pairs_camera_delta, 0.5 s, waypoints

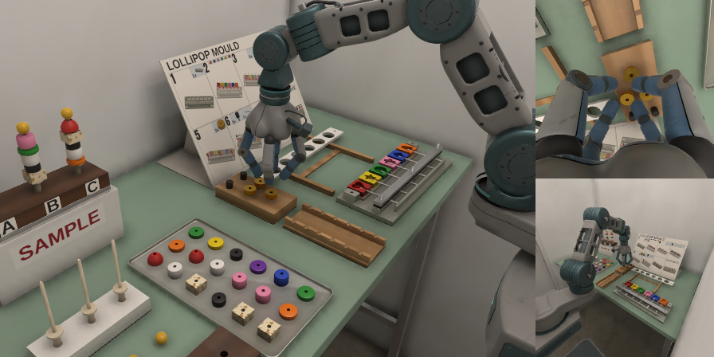R 7 -16 995, -4 85 52, -99 -11 11, 34, tips 0 -26 158, 26 0 157, 0 26 157, -26 0 157. Base. Camera 1434, 4 -85 -52

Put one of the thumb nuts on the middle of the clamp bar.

position x=-44 y=+12 z=-6 rotation rx=+0.9 ry=-18.0 rz=-10.5 thumb thumb_x=+0 thumb_y=+1 thumb_z=+0 index index_x=+0 index_y=+0 index_z=+0 middle middle_x=+0 middle_y=+0 middle_z=+0 ring ring_x=+0 ring_y=+0 ring_z=+0 | base forward=+0 left=+0 turn_left=+0.0
